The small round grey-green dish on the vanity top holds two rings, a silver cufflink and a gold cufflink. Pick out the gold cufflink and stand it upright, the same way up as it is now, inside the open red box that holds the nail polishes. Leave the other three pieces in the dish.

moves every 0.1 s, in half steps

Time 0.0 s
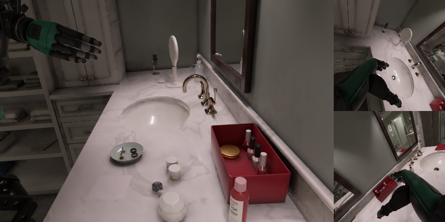C524 R450516401576544548554498416096t515488623i521606624m504606625r487607622l472604602e371520324 L383533509584547471485470406096t515512623i521394624m504394625r487393622l472396602e283557532

hold
R500506500e506508500 L500506500e510516502
R502522502e514528502 L502522502e528546504
R504540504e520550504 L504542504e542574507
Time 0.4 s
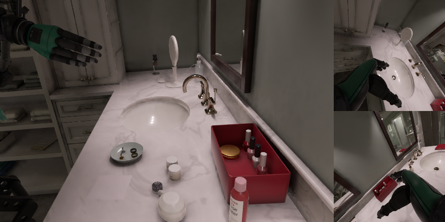C524 R450520401576544548554498416096t515488623i521606624m504606625r487607622l472604602e372522323 L383536509584547471485469406096t515512623i521394624m504394625r487393622l472396602e285562532

R506552506498500502500e522564504 L506554504498500502500e546586507
R504552504e518566502 L504554502e544582507
R500546502e514566502 L500548500e540574507
R498540496e510566502 L498540498e542570505
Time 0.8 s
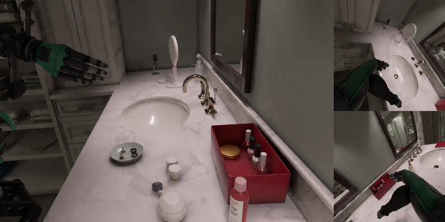C524 R451531402575545548554498416096t515488623i521606624m504606625r487607622l472604602e376536324 L384548510583547471485468406096t515512623i521394624m504394625r487393622l472396602e294579534

R496532496e510566502 L496530496502500498500e548562505
R496516496502500498500e508554504 L496514494e552546501
R496502496e504530500 L498500496e536522499
Le514504496
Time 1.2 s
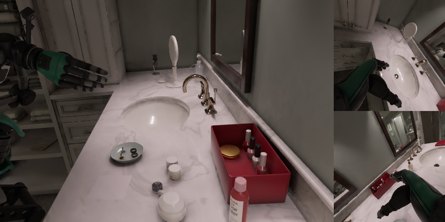C524 R450534401576544548554498416096t515488623i521606624m504606625r487607622l472604602e378547325 L384550509584547471485469406096t515512623i521394624m504394625r487393622l472396602e304589534

hold
hold
hold
Rm500499500
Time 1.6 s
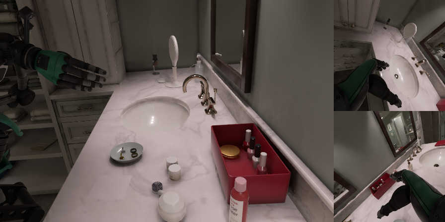C524 R450534401576544548554498416096t515488623i521606624m504606625r487607622l472604602e378546325 L383550509584547471485469406096t515512623i521394624m504394625r487393622l472396602e304589534

Ri498500500m500485500r500492501l500499501 L500500500
Ri496500500m500453485r500462496l502480507
Ri495500500m501445465r502437471l505448498
Rm502458453r502447450l507438471 L500500500
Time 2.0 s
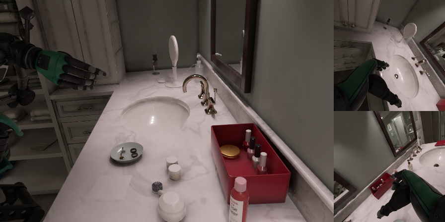C524 R450534401576544548554498416076t515488623i517605624m505553601r488553606l475565607e378546325 L383550509584547471485469406096t515512623i521394624m504394625r487393622l472396602e304589534

Ri498500500m502482464r502474451l505459452
Rr501495473l502486462
Rl500500482
hold
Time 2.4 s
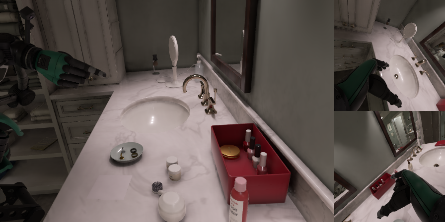C524 R450534401576544548554498416071t515488623i516605624m506543575r490540568l478538561e378546325 L383550509584547471485469406096t515512623i521394624m504394625r487393622l472396602e304589534

R502508502496498502500t500505501i500495501r500501498e512506500
R504524508490496508500t500511501i500489501e524508500
R508544512484492514500t500512501i500489501
R512558518480488516500t500513500i500488500
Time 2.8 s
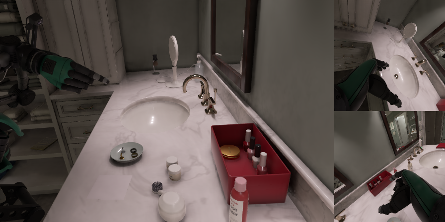C524 R451541403570553547558495419054t515499624i516594625m506543575r490541566l478539560e382547325 L383550509584547471485469406096t515512623i521394624m504394625r487393622l472396602e304589534

R510566520476488518500t500512500i500487500
R510570520474486520500t500513500i500487500
R510572520472486522500t500513500i500487500
R510574520472486522500t500512500i500488500
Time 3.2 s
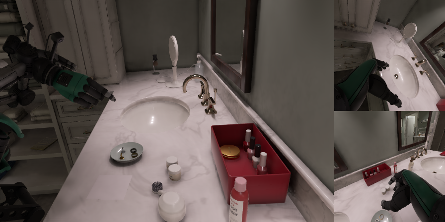C524 R453557407557571541567489427030t515515624i516577625m506543575r490541566l478539560e386547326 L383550509584547471485469406096t515512623i521394624m504394625r487393622l472396602e304589534

R508574520474486522500t500510500i500488500
R506572520474486522500t500509500i500494500
R504572520474488520500t500508500i500496500
R504574518474488520500t500503500i499497500
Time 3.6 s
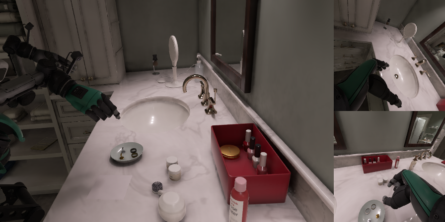C524 R453573411541586530575486436015t515526624i516569625m506543574r490541566l478539560e392544330 L383550509584547471485469406096t515512623i521394624m504394625r487393622l472396602e304589534

R502576518472486522500t500499500i499500500
R502576518472486522500t501508498i501491498m500501499r500500499l501501498
R500574516474486520500t500502500i500498500m500501500r500499500l501501499
R498572516476486520500t500507499i501493499m500500499
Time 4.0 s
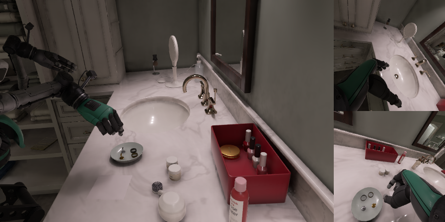C524 R453590414525596515584486447009t516529624i516564625m506544574r490540566l479539559e400541337 L383550509584547471485469406096t515512623i521394624m504394625r487393622l472396602e304589534

R496566514478488518500t499498501i499503501m500500501r500500501l500500501
R496556512480490516500
R496546508484492512500
R496534506488494510500
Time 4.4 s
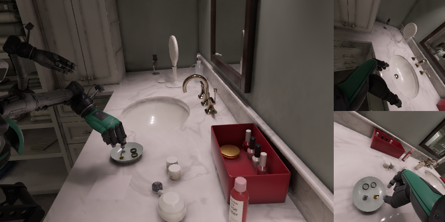C524 R452602416514599502588489455011t515528624i515566625m506544575r490540566l479539560e408540343 L383550509584547471485469406096t515512623i521394624m504394625r487393622l472396602e304589534

R496522502494496506500t500499500
R498508500498498502500
R498502500
hold
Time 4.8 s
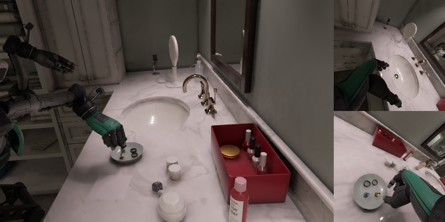C524 R452604416512599500589489456012t515528624i515566625m506544575r490540566l479539560e410540345 L383550509584547471485469406096t515512623i521394624m504394625r487393622l472396602e304589534

hold
R502510508
R504522516
R506528518
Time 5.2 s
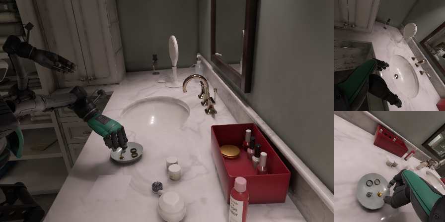C524 R452607418512599500589489456012t515527624i515566625m506544575r490540566l479539560e412540347 L383550509584547471485469406096t515512623i521394624m504394625r487393622l472396602e304589534

R504528514
R502526508
R500522502
R500516500
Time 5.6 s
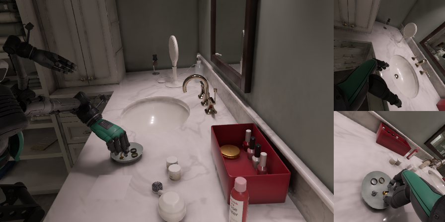C524 R453612420512599500589489456012t515527624i515566625m506544575r490540566l479539560e415541350 L383550509584547471485469406096t515512623i521394624m504394625r487393622l472396602e304589534

R500510500
hold
R498502500
Rt500503500i500497500
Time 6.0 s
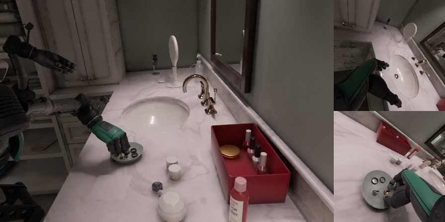C524 R453613420512599500589489456012t515528624i515566625m506544575r490540566l479539560e415541350 L383550509584547471485469406096t515512623i521394624m504394625r487393622l472396602e304589534

Rt500505500i500495500
Rt500505500i500495500
Rt500505500i501495500
Rt500505500i501495500
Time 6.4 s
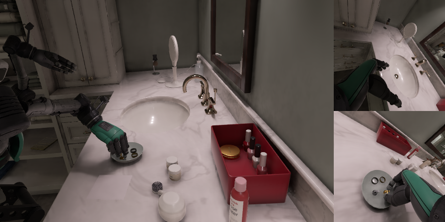C524 R453613420512599500589489456003t515533624i516560626m506544575r490540566l479539560e415541350 L383550509584547471485469406096t515512623i521394624m504394625r487393622l472396602e304589534

Rt500504500i501495500
Rt500505500i500495500
Rt500505500i500495500
Rt500505500i501495500
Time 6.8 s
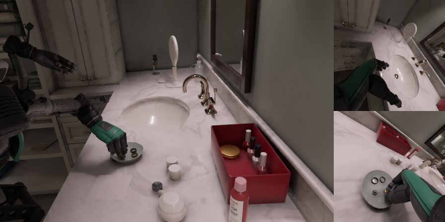C524 R453613420512599500589489456000t515538625i516555626m506544575r490540566l479539560e415541350 L383550509584547471485469406096t515512623i521394624m504394625r487393622l472396602e304589534

Rt500502500
Rt500505498i501494498m500500499r500500499l500500499
Rt501507497i501492497m500500497r500500497l500500497
Rt501508497l501500497
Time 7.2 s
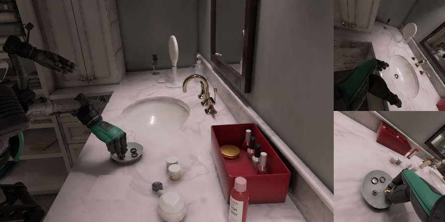C524 R453613420512599500589489456000t515539624i517553626m506544573r490540564l478539558e415541350 L383550509584547471485469406096t515512623i521394624m504394625r487393622l472396602e304589534

Rt501510497i501491497m500500497r500500497
Rm500500497r500500497l501501498
Rt501509498m500500497l500500498
Rm500500497r500500497l500500498
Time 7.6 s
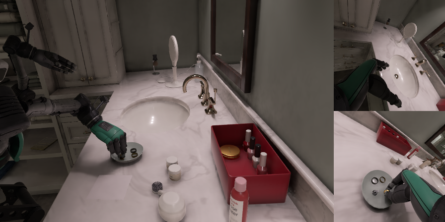C524 R453613420512599500589489456000t515540625i516553626m506544569r490540561l479540555e415541350 L383550509584547471485469406096t515512623i521394624m504394625r487393622l472396602e304589534

R500496500m500500497r500500497l500500498
R500488500
R500474500m500500497r500501498l500501498
R500460500
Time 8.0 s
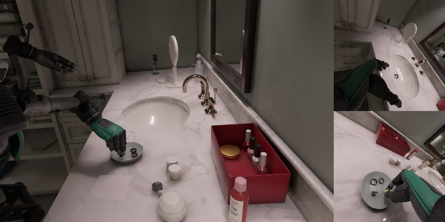C524 R453609420512599500589489456000t515540625i516553626m506544566r490540558l478540553e414541350 L383550509584547471485469406096t515512623i521394624m504394625r487393622l472396602e304589534

R500452500
R500466500t502509497m500501499r500501499
hold
hold
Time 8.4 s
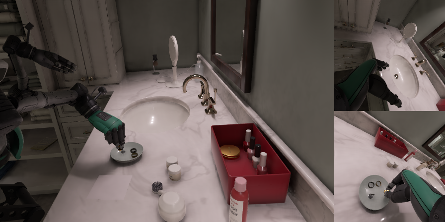C524 R452604420512599500589489456000t515540625i516553626m506545564r490541558l478541552e412540349 L383550509584547471485469406096t515512623i521394624m504394625r487393622l472396602e304589534

hold
R506482498
R512464494
R522448490500500498500
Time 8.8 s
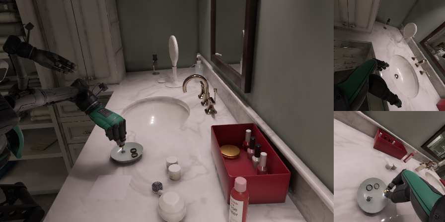C524 R454599419512599500589489456000t515540625i516553626m506545564r490542558l478541552e411539348 L383550509584547471485469406096t515512623i521394624m504394625r487393622l472396602e304589534

R532440486500500494500
R550438481500502488500
R564440475500502484500
R578450469498502480500
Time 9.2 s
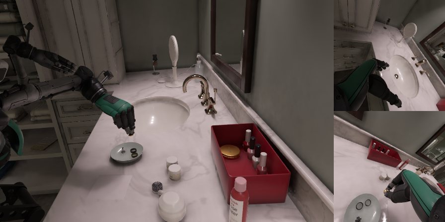C524 R466586415521598500588481455000t515540625i516553626m506545564r490542558l478541552e408539345 L383550509584547471485469406096t515512623i521394624m504394625r487393622l472396602e304589534

R589462465498502476500
R595476463500502474500
R597486461500502472500
R597496461500502472500
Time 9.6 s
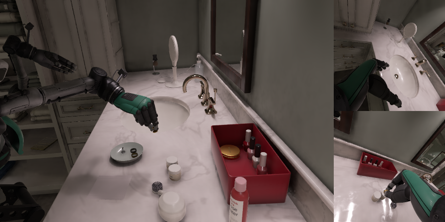C524 R487581407538592499582466454000t515540625i516553626m506545564r490542558l478541552e407540343 L383550509584547471485469406096t515512623i521394624m504394625r487393622l472396602e304589534

R597500461500500472500
R597502461500500474500
R599502462500502474500
R599504462500502478500
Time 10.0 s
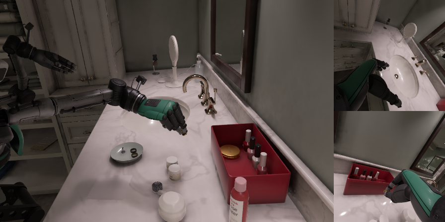C524 R509581399554584499574452453000t515540625i516553626m506545564r490542558l478541552e411543343 L383550509584547471485469406096t515512623i521394624m504394625r487393622l472396602e304589534

R599504462502502482500
R601504462502502486500
R601502464502502490500
R601504462500502492500
